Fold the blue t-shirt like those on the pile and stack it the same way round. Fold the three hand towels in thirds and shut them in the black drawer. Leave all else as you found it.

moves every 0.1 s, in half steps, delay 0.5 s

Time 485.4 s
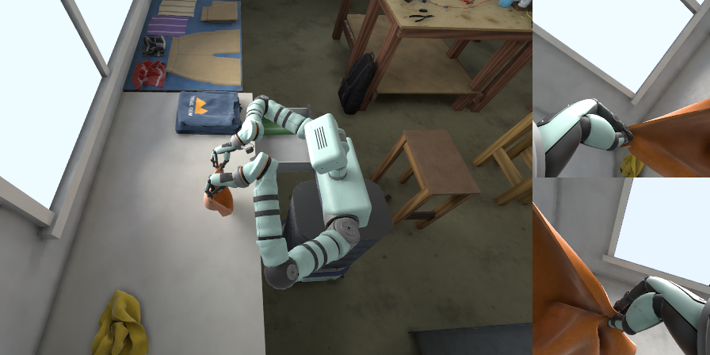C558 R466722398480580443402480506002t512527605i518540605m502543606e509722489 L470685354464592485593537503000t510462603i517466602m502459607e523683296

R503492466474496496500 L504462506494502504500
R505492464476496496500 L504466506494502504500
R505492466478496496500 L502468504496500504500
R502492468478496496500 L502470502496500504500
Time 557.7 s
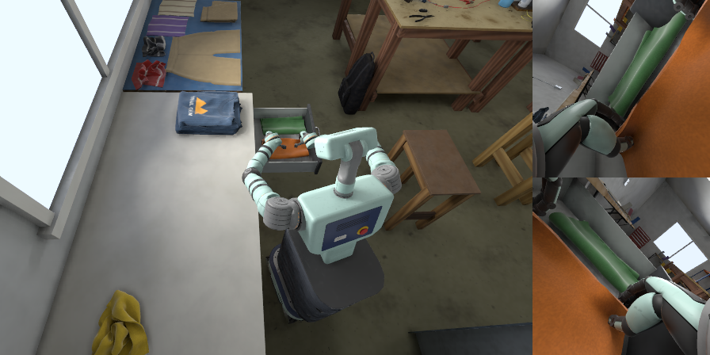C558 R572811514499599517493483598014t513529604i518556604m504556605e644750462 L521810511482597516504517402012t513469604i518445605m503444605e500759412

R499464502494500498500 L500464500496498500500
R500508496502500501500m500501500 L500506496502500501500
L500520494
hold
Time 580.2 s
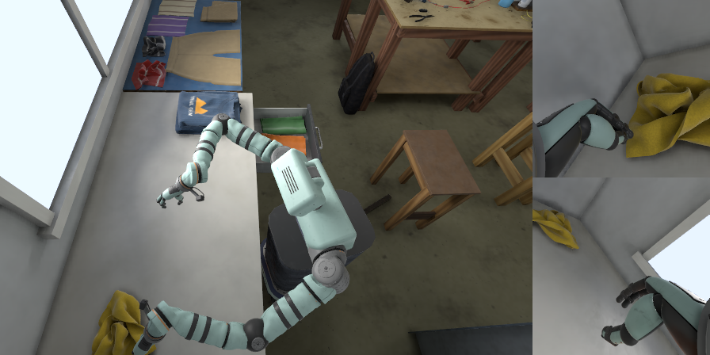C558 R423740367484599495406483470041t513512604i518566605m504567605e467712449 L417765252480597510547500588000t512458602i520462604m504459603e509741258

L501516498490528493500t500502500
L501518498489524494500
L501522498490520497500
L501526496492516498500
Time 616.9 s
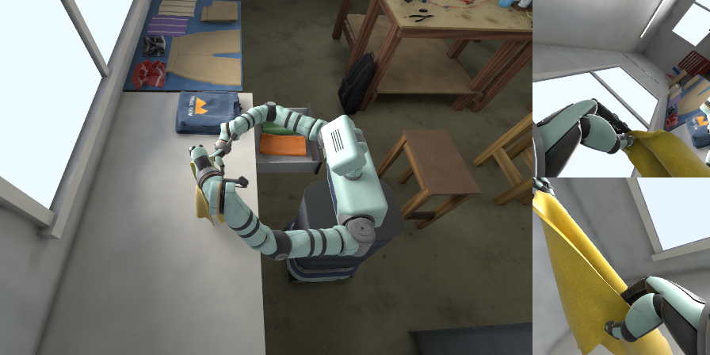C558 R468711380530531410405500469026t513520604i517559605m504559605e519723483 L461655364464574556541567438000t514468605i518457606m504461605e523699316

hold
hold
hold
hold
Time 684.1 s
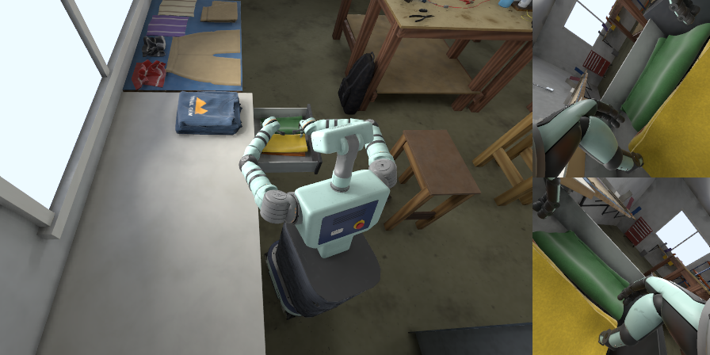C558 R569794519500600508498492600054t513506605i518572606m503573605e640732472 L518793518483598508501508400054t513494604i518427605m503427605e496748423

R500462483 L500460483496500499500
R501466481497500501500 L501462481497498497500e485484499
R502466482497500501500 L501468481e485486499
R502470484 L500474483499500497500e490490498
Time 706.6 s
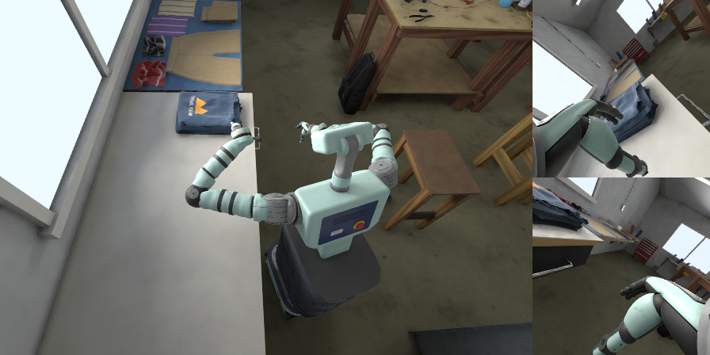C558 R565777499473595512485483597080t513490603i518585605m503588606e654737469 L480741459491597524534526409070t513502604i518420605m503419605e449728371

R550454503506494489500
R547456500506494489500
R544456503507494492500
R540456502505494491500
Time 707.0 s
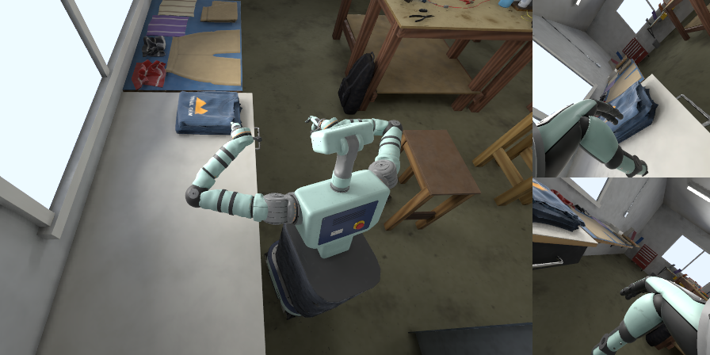C558 R576767500480597516478479595080t513490603i518585605m503588606e664728467 L480741459491597524534526409070t513502604i518420605m503419605e449728371

R538460501505494491500
R533466502505494493500
R521478501
R507490498501500498500
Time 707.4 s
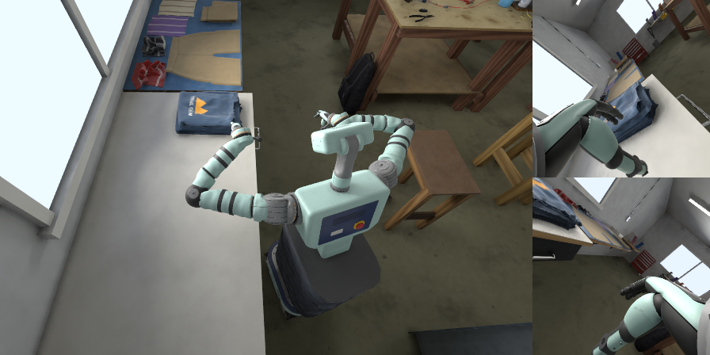C558 R587757501486597520472476593080t513490603i518585605m503588606e674720462 L480741459491597524534526409070t513502604i518420605m503419605e449728371

hold
hold
hold
L497484486t500502500i500498500m500498500
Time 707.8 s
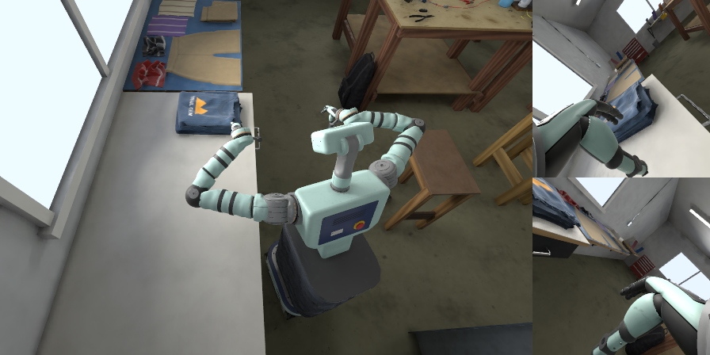C558 R595750502491597524466475591080t513490603i518585605m503588606e681713457 L480741459491597524534526409070t513502604i518420605m503419605e449728371

L493470472t500508499i500493499m500492500
L490464464t500507499
L487462461i500496500
L487460461i500498500
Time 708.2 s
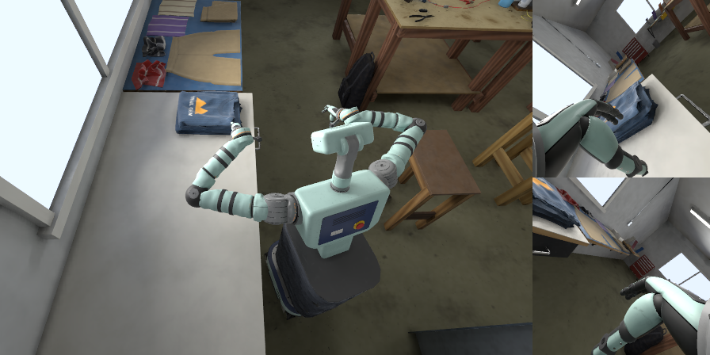C558 R595750502491597524466475591080t513490603i518585605m503588606e681713457 L480741459491597524534526409070t513502604i518420605m503419605e449728371

L487458461
L490464464
L492472469
L494482481
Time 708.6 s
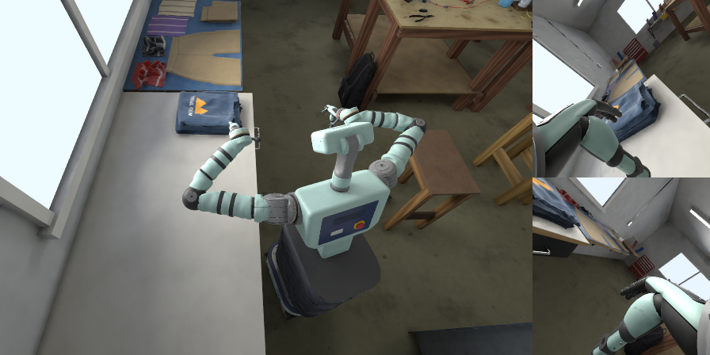C558 R595750502491597524466475591080t513490603i518585605m503588606e681712457 L478735454491597524534526410081t513509604i518413604m503412605e448724365

hold
hold
hold
hold
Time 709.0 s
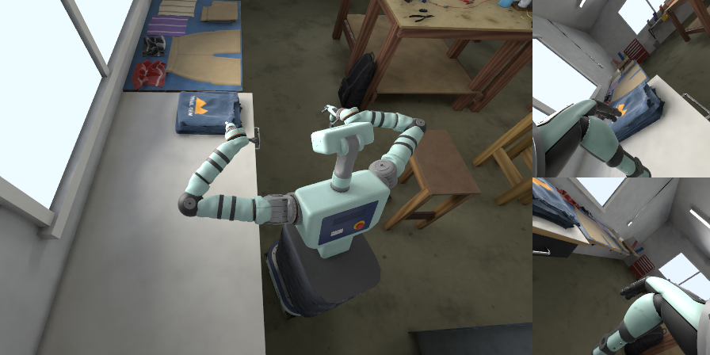C558 R595750502491597524466475591080t513490603i518585605m503588606e681713457 L476728446491597524534526410081t513509604i518412604m503411605e448714355

hold
hold
hold
hold
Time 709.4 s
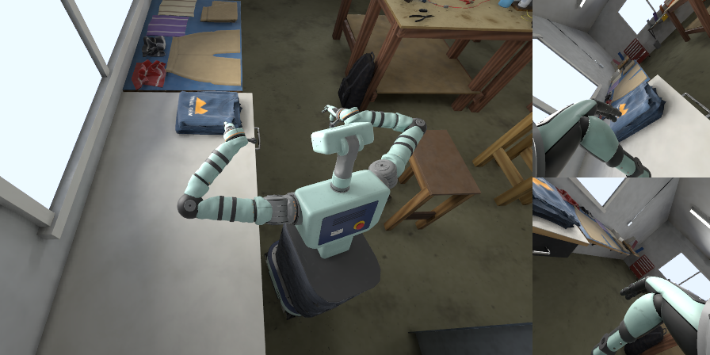C558 R595750502491597524466475591080t513490603i518585605m503588606e681713457 L475726445491597524534526409081t513509604i518412604m503411605e449712352

hold
hold
hold
hold
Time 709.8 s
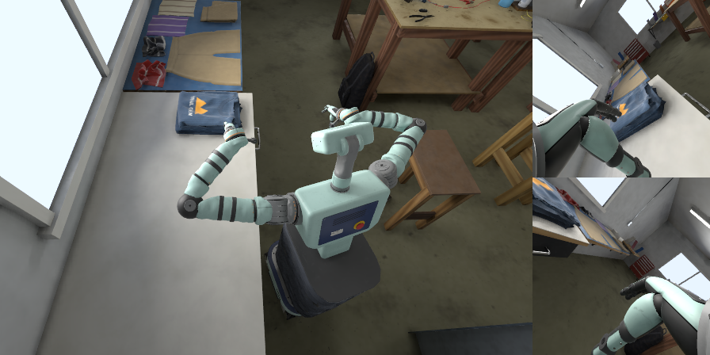C558 R595750502491597524466475591080t513490603i518585605m503588606e681713457 L475726444491597524534526409081t513509604i518412604m503411605e449712352

hold
hold
hold
hold
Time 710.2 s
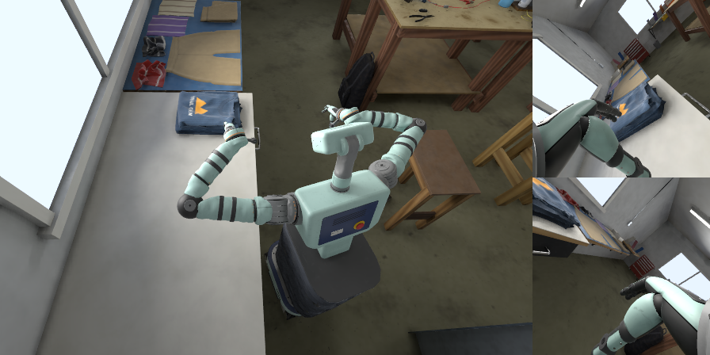C558 R595750502491597524466475591080t513490603i518585605m503588606e681713457 L475726445491597524534526409081t513509604i518412604m503411605e449712352

done
